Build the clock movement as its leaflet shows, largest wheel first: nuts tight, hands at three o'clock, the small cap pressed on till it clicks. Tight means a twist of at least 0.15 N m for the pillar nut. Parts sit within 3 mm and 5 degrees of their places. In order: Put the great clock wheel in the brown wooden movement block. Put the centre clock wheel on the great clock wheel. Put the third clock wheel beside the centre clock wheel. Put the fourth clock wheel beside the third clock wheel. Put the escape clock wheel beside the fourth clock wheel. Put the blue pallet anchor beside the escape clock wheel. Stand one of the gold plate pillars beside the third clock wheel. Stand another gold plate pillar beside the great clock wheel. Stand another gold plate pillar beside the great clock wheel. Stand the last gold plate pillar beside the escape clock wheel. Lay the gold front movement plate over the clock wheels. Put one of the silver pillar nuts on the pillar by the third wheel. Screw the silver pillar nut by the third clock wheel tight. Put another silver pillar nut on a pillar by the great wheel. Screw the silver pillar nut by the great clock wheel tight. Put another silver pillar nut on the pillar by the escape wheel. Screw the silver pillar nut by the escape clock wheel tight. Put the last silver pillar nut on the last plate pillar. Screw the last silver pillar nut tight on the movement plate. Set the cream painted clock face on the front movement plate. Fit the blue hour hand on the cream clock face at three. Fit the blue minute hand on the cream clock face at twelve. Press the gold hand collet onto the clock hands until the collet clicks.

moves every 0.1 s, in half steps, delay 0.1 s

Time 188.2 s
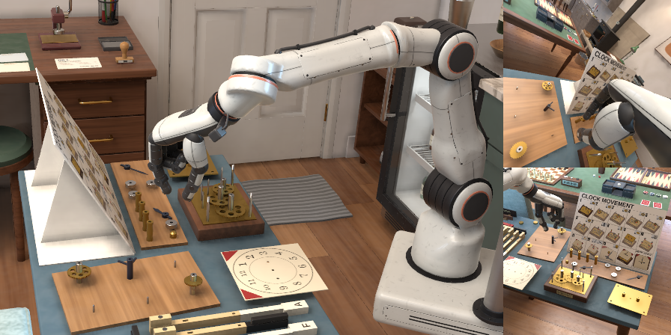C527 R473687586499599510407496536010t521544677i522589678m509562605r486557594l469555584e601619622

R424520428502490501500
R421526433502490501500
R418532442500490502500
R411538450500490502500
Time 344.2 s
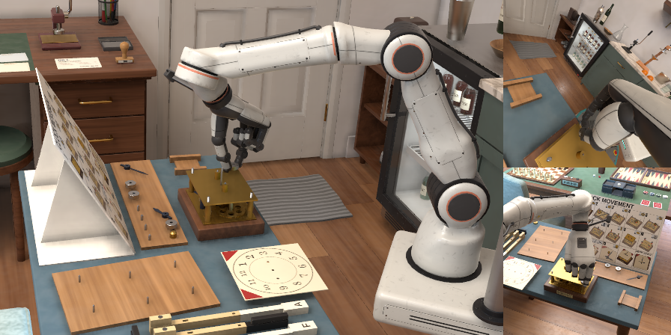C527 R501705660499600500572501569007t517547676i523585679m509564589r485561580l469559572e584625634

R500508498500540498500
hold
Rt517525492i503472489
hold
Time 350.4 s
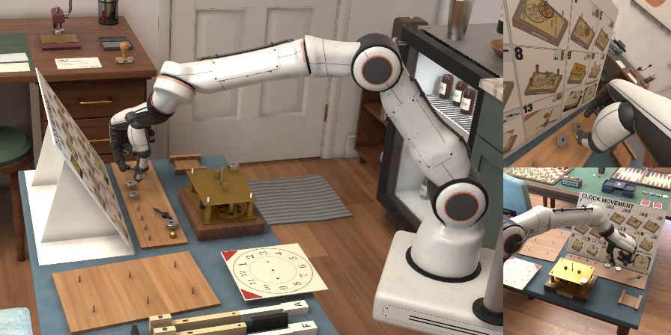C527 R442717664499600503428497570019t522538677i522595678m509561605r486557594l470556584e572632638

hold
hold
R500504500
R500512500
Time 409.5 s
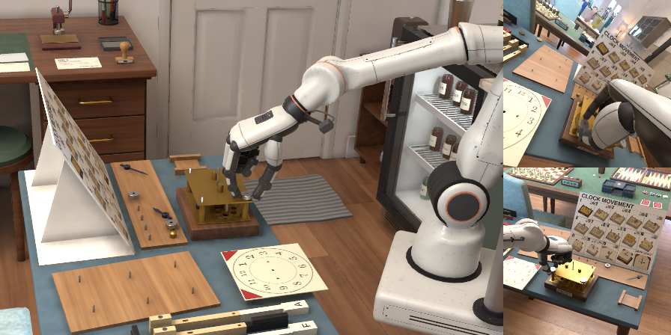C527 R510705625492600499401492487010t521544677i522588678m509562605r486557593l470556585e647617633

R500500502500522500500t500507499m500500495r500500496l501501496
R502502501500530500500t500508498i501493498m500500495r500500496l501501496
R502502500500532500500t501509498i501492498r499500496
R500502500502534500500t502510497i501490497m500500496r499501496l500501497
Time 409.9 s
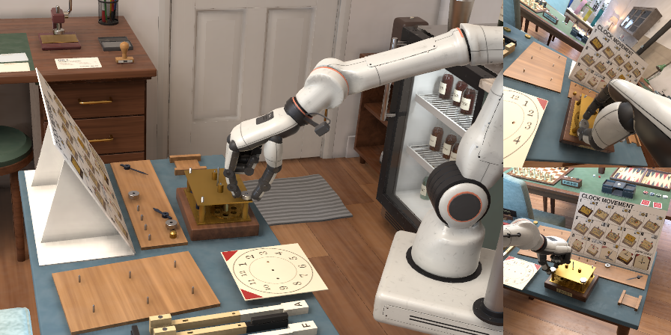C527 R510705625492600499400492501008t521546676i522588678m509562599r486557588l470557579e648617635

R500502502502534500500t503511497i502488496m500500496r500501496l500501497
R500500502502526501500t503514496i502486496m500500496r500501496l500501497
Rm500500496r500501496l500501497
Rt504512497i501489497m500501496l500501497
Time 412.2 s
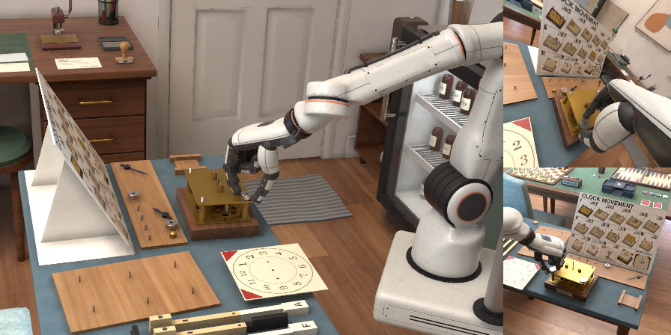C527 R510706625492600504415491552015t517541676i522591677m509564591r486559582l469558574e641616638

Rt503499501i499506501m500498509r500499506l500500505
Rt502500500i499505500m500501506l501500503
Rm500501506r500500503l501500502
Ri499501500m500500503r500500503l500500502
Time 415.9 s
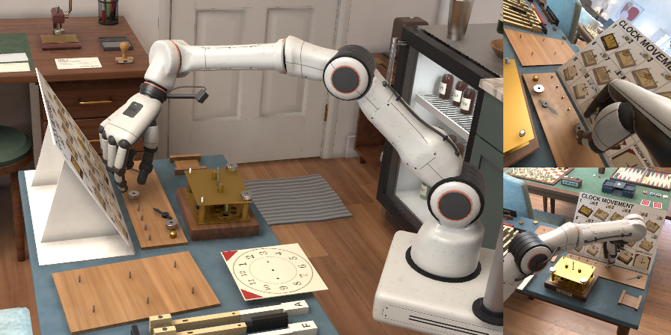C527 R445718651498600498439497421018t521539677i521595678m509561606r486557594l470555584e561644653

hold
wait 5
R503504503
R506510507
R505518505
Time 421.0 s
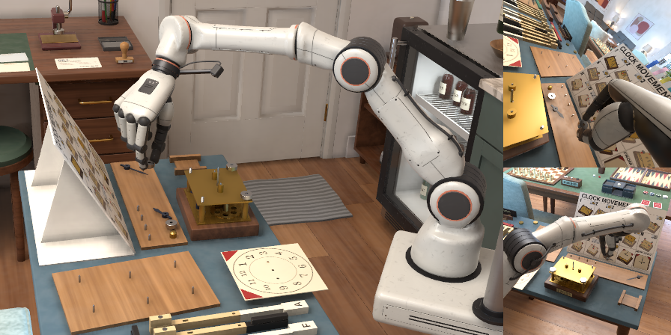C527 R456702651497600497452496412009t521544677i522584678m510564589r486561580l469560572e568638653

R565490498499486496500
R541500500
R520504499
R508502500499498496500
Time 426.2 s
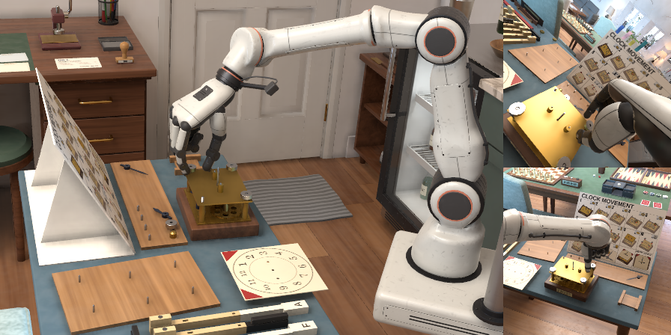C527 R481704650498600499415497447016t521540676i522593678m509562605r486557593l470555585e604617641

R459500535
R466500496i500496499
R497498455
R531498441i500499500
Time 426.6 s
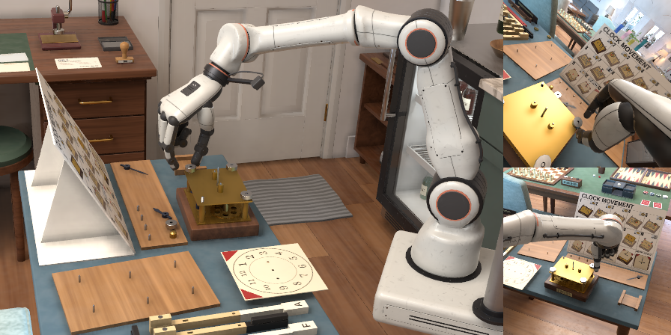C527 R474704654499600498415498447015t521540676i522593678m509562605r486557593l470555585e596620645

R547496466
R539498507
R505498546
R473498558
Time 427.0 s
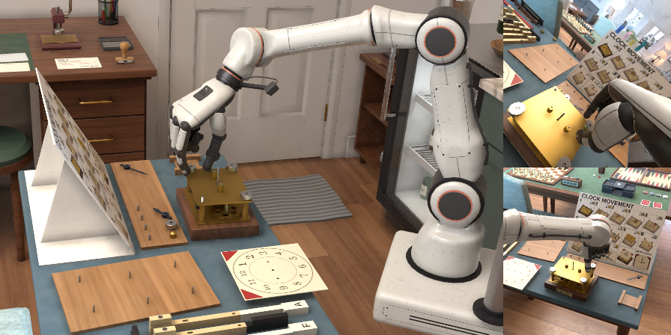C527 R481704650498600499415497447015t521540676i522593678m509562605r486557594l470555585e604617641

R459500535
R466500496
R497498455
R531498441
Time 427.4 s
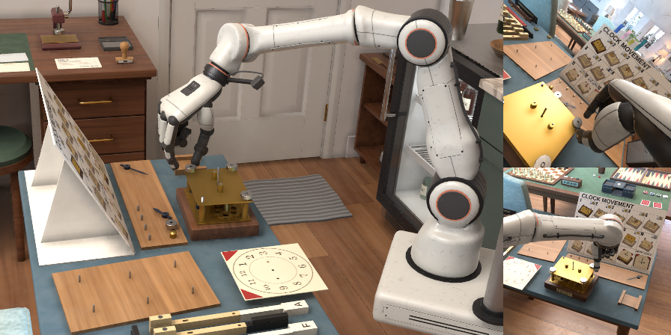C527 R474704655499600498415498447015t521540676i522593678m509562605r486557594l470555585e596620645

R547496466
R539498507
R505498546
R473498558
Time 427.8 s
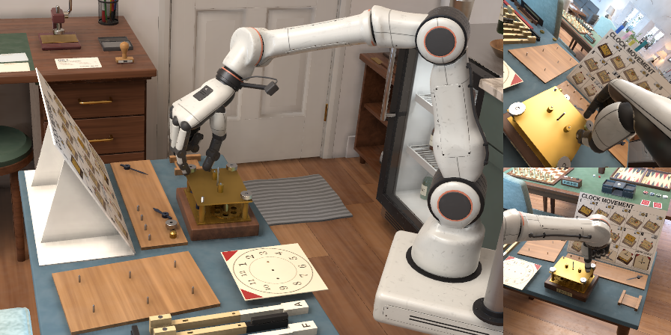C527 R481704651498600499415497447016t521540676i522593678m509562605r486557594l470555585e604617641

R459500535
R466502496
R497498455
R531498443
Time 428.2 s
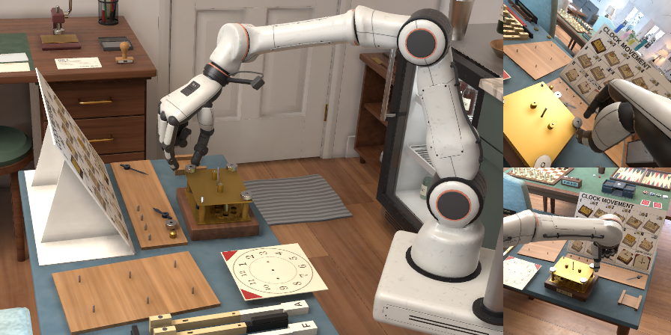C527 R474704654499600498415498447015t521540676i522593678m509562605r486557594l470555585e596620645

R547496466
R540498504
R505498544
R474498560
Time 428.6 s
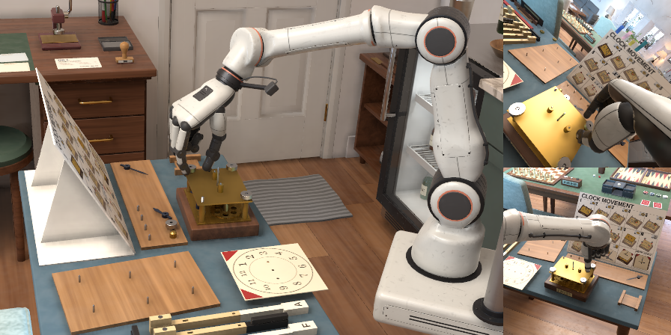C527 R481704650498600499415497447015t521540676i522593678m509562605r486557594l470555585e604617641

R457500535
R466502496
R497498455
R531496443
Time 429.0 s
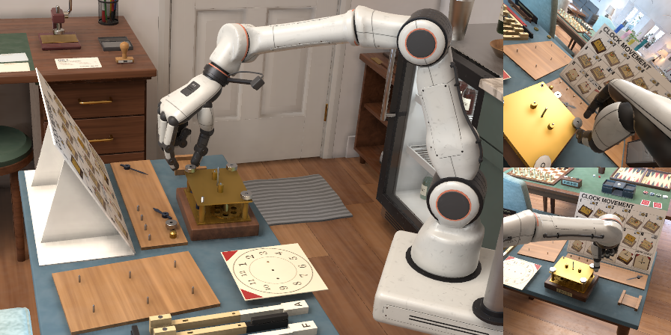C527 R474704654499600498415498447015t521540676i522593678m509562605r486557594l470555585e596620645

R547496466
R539498507
R507498546
R476498560
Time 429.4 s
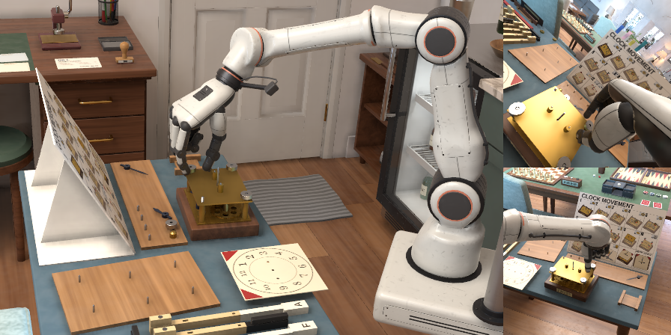C527 R481704650498600499415497447016t521540676i522593678m509562605r486557594l470555585e604617641

R476502545
R493502520i500496499
hold
hold
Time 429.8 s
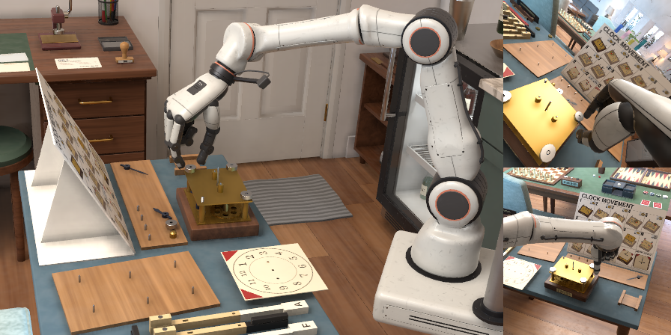C527 R477704658498600498415498447015t521541676i522592678m509562605r486557594l470555585e598619645

R484500487i499500500
R475500473
R499500453
R532498445
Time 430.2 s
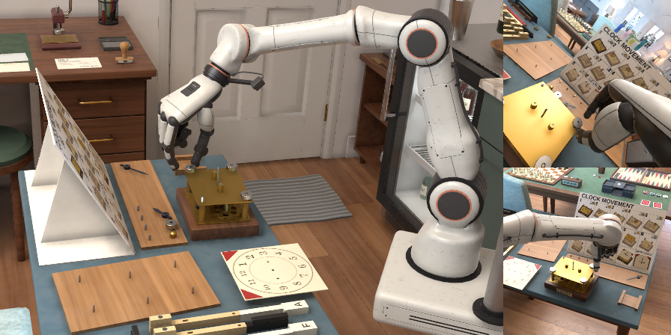C527 R474704654499600499415498447015t521541676i521592678m509562605r486557594l470555585e596620644

R547496466
R538498505
R507498546
R474498560
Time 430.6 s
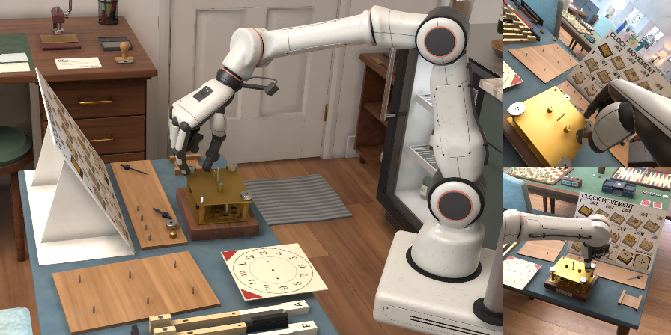C527 R481704650498600499415497447015t521540676i521592678m509562605r486557594l470555585e604617641

R457500535
R466502496
R500498457i500499500
R531498443
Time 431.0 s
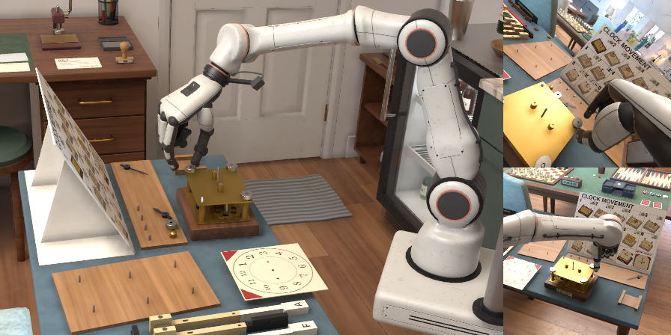C527 R474704654499600498415498447016t521540676i521593678m509562605r486557594l470555585e596620644

R547496464
R538498505t503504500
R505498546
R474498560
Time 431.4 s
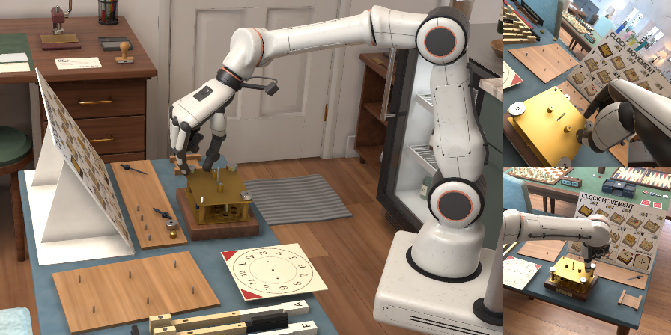C527 R481704650498600499415497447015t522541677i521593678m509562605r486557594l470555585e604617641

R460500537t499500500
R466502496
R497498455
R531498441
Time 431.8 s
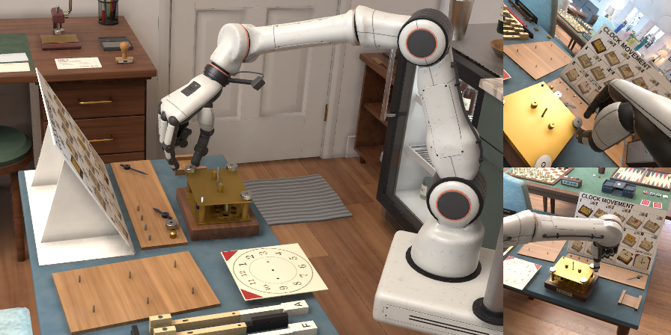C527 R474704654499600498415498447015t521541677i521593678m509562605r486557594l470555585e596620644

R547496466t503501500
R539498507t504504499
R505498546t501501500
R471498559
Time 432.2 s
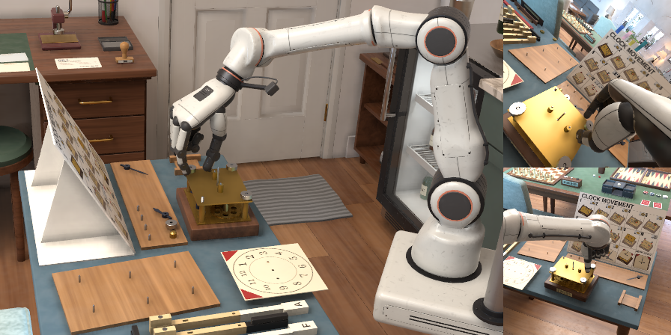C527 R482704650498600499415497447015t522541677i521593678m509562605r486557594l470555585e604617641

R459502535
R466502496
R497498455
R531498441
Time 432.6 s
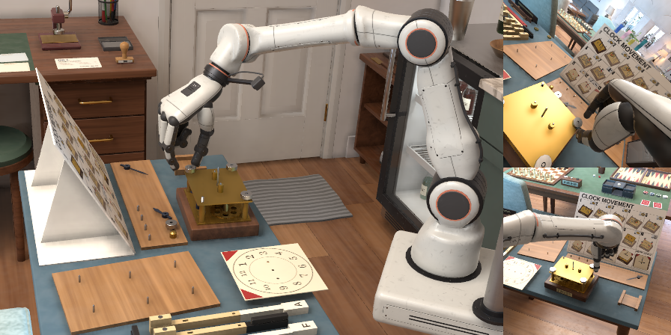C527 R474704654499600498415498447015t521541677i521593678m509562605r486557594l470555585e596620644

R547496466
R539498507t503504499
R505498546
R473498558
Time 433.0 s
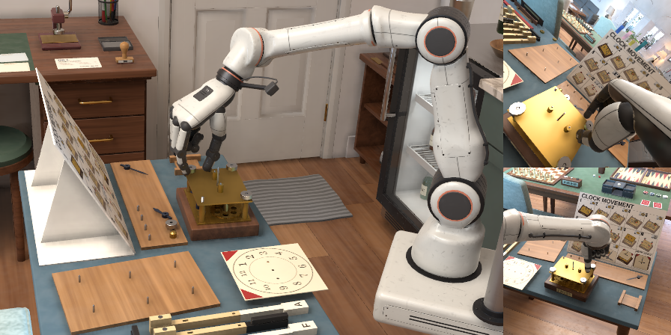C527 R482704650498600499415497447015t522541677i521593678m509562605r486557594l470555585e604617641

R457500535
R466502496t499500500
R500498457
R531498443
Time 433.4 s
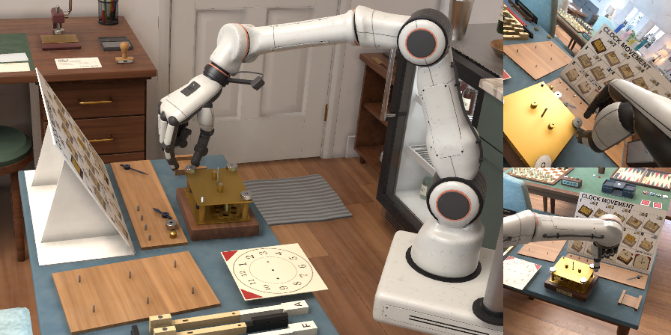C527 R474704654499600498415498447015t521541676i521593678m509562605r486557594l470555585e596620644

R545496466t503501500
R538498505
R507498544
R473500558
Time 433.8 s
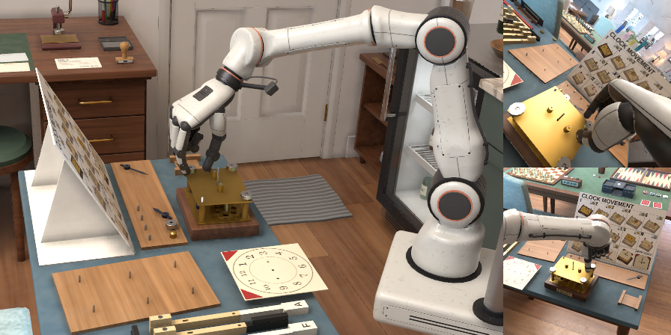C527 R481704650498600499415497447016t521540677i521593678m509562605r486557594l470555585e604617641

R457500535
R466502496
R500498457
R531498443
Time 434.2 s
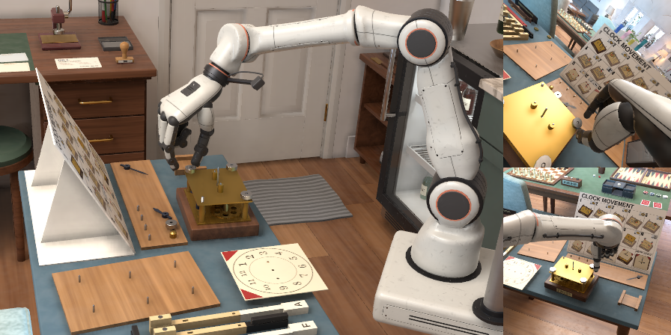C527 R474704654499600498415498447016t521540677i521593678m509562605r486557594l470555585e596620644

R545496466
R538498505t502504500
R505498546t500501500
R476498562
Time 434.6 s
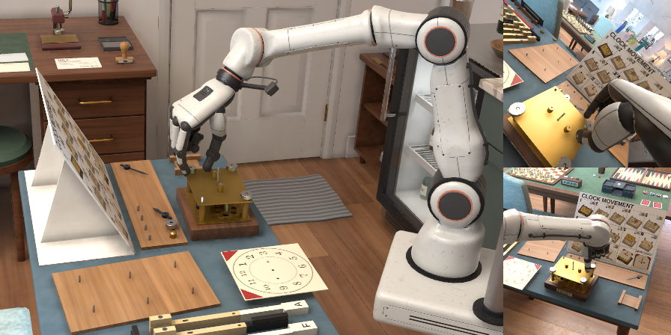C527 R481704650498600499415497447015t522541677i521593678m509562605r486557594l470555585e604617641

R476502545
hold
R500498502
hold
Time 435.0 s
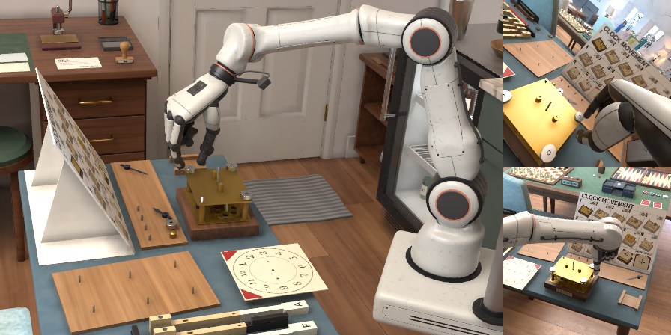C527 R478705658498600498415498447015t521541677i521593678m509562605r486557594l470555585e598619644

R500498498
R485498489
R476496477
R499498455
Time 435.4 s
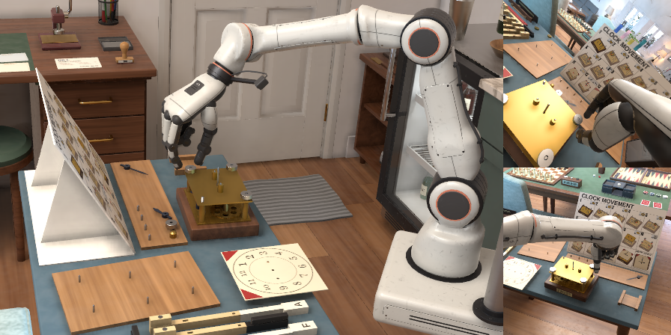C527 R475704656498600498415498447015t521541677i521593678m509562605r486557594l470555585e597620644

R531500443
R547496466
R540498504t503504499
R505498546t501501500
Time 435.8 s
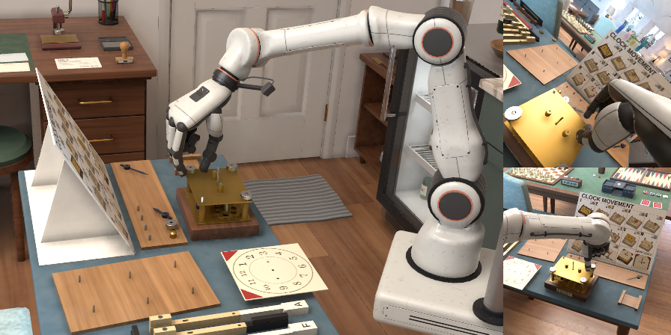C527 R480704648498600499415498447016t521540677i521593678m509562605r486557594l470555585e602618641

R472500561
R459502535
R466502496
R497498455
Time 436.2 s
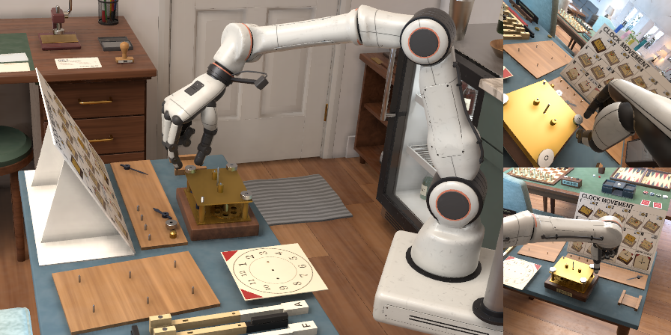C527 R475704656498600498415498447015t522541677i521593678m509562605r486557594l470555585e598619644

R531498443
R547496466
R538498505t502504499
R505498544
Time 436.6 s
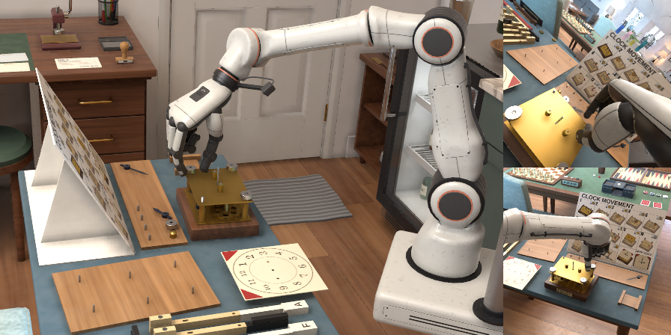C527 R480704648498600499415498447016t521540677i521593678m509562605r486557594l470555585e602618641

R477498557500500498500
R477502524503498495500
R494504483502500493500
R501500473503500497500
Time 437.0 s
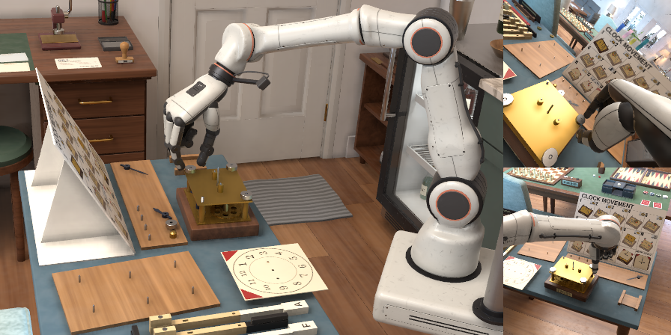C527 R477705655500600499416500446015t522541676i521593678m509562605r486557594l470555585e599619644

R503500489
R502502500500500500500
hold
hold
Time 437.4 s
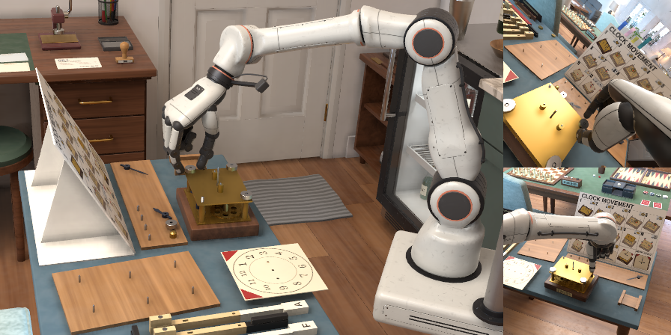C527 R478705652501600500416501447015t522541676i521593678m509562605r486557594l470555585e599619643

hold
Rt499504500i500495500
hold
Rt500503500i501495500
Rt500503500i500495500
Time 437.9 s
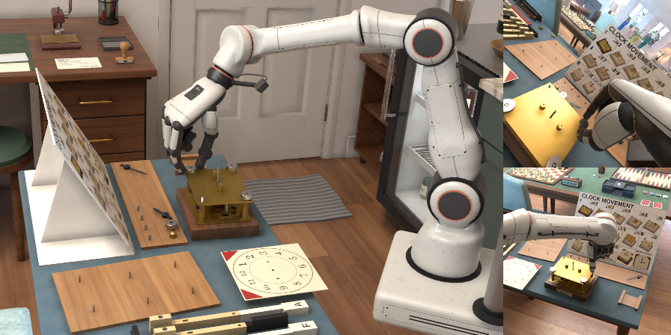C527 R478705652501600500416501447010t521544676i522589678m509562605r486557594l470555585e598619643

Rt500504500i500499500
Rt500501500i500497499
Rt501507498i501491497m500500498r500500498l500501498
Rt501513496i502485495m500499495r500500496l501500496
R502498501500512500500t502515495i503484495r500500496l501501496
R504498501500534500500t502515496i503484495m500500495r500500496l501501496
